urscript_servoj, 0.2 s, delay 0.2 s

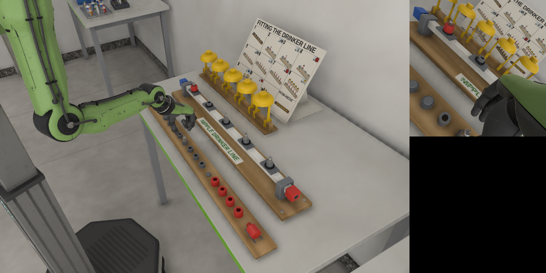R joints -15 8 96 -45 13, 391 -218 79, 0 0 -100, 99 -15 0, 31, tips 15 24 124, 24 70 125, 6 70 126, -10 40 66. Torso joints 937. Base. Camera -214 -915 786, 55 54 -63, 66 -75 -7
servoj([-0.2651, 0.1425, 1.6784, -0.7804, 0.2346])
rq_move(174)
set_thumb([0.015, 0.024, 0.124])
set_index([0.024, 0.070, 0.125])
set_middle([0.006, 0.070, 0.126])
set_ring([-0.010, 0.040, 0.066])
set_torso([0.937])
set_base([0.000, 0.000, 0.0000])

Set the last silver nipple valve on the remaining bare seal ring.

servoj([-0.2517, 0.1415, 1.6265, -0.7416, 0.2331])
rq_move(189)
set_thumb([0.015, 0.027, 0.124])
set_index([0.024, 0.069, 0.125])
set_middle([0.006, 0.067, 0.125])
set_ring([-0.010, 0.040, 0.065])
